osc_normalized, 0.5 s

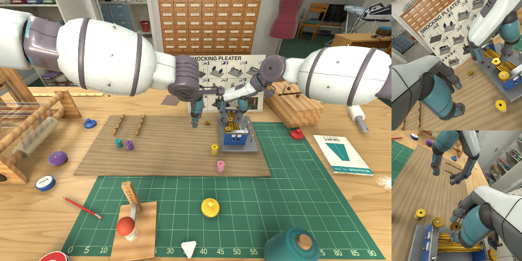R 783 -147 133, 1 0 -100, 40 92 1, 16, tips 21 39 153, 35 75 155, 9 76 154. L 739 1 164, 0 0 -100, -100 8 0, 35, tips 22 -30 154, 34 -85 155, 9 -86 154. Base. Head 0 41. Camera 194 0 583, 75 0 -66, 0 -100 0

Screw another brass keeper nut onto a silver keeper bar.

[-0.243, -0.326, 0.059, -0.004, -0.003, -0.054, 0.98, 0.000, 0.000, 0.000, 0.000, 0.000, 0.000, 0.000, 0.000, 0.000, 0.000, 0.000, 0.000, 0.000, 0.000, 0.000, 0.41, 0.000, 0.000, 0.000, 0.000, 0.000, 0.000, 0.000, 0.000, 0.000, 0.000, 0.000, 0.000, 0.000, 0.000]
